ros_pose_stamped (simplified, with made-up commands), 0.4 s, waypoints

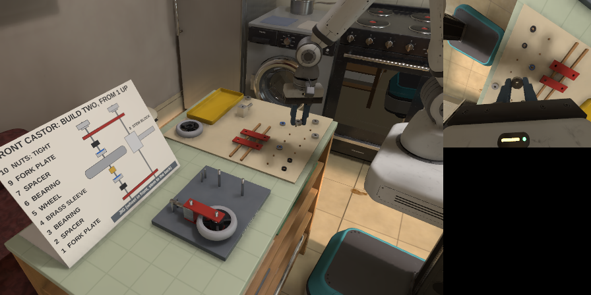R 413 127 916, 0 -1 -100, 79 61 0, 24. Camera 87 975 1453, 48 -65 -59, -81 -59 -1
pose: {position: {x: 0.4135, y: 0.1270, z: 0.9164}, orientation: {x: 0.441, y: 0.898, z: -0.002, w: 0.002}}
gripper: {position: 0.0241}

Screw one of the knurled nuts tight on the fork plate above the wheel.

pose: {position: {x: 0.4119, y: 0.2779, z: 0.9148}, orientation: {x: 0.441, y: 0.898, z: 0.001, w: 0.000}}
gripper: {position: 0.0147}
